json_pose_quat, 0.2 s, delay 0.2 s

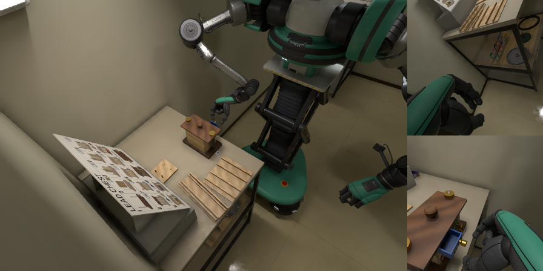R 335 -191 900, 50 2 -87, 3 -100 0, 22, tips 15 20 125, 15 72 126, 6 44 74, -10 40 66, -21 39 59. L 306 409 845, 0 0 -100, -80 60 0, 13, tips 15 -33 124, 24 -61 125, 7 -61 125, -10 -40 66, -21 -39 60. Base. Camera 862 297 1672, -41 -48 -78, -67 74 -9
{"right": {"position": [0.335, -0.191, 0.900], "rotation": [0.006, -0.966, -0.016, -0.257], "gripper": 0.022, "thumb": [0.015, 0.020, 0.125], "index": [0.015, 0.072, 0.126], "middle": [0.006, 0.044, 0.074], "ring": [-0.010, 0.040, 0.066], "little": [-0.021, 0.039, 0.059]}, "left": {"position": [0.306, 0.409, 0.845], "rotation": [0.002, -0.445, 0.896, -0.001], "gripper": 0.013, "thumb": [0.015, -0.033, 0.124], "index": [0.024, -0.061, 0.125], "middle": [0.007, -0.061, 0.125], "ring": [-0.010, -0.040, 0.066], "little": [-0.021, -0.039, 0.060]}, "base": [0.000, 0.000, 0.000]}

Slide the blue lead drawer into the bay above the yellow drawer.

{"right": {"position": [0.348, -0.191, 0.899], "gripper": 0.011, "thumb": [0.015, 0.028, 0.125], "index": [0.015, 0.063, 0.126], "middle": [0.006, 0.044, 0.073]}}
